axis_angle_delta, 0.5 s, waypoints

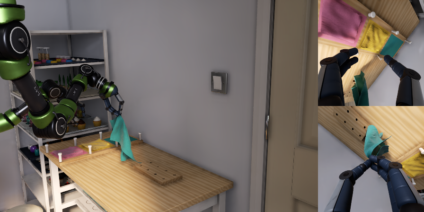R 590 -8 1039, 32 -16 -93, -63 70 -34, 0, tips 0 -6 146, 12 5 147, -12 5 148. L 492 234 978, 38 8 -92, 84 39 38, 60, tips 0 39 145, 12 -38 147, -12 -37 147. Base. Camera -136 -1302 1383, 59 78 -21, 80 -61 -3

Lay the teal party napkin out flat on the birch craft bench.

right position: 0.0 0.0 1.2; thumb: 0.0 1.6 -0.8; index: 0.0 -1.1 -0.5; middle: 0.0 -1.5 -0.7
left position: 0.0 0.0 1.1; gripper: 6.0; thumb: 0.0 0.0 0.0; index: 0.0 -0.1 0.0; middle: 0.0 0.0 0.0
base: 0.0 0.0 0.0
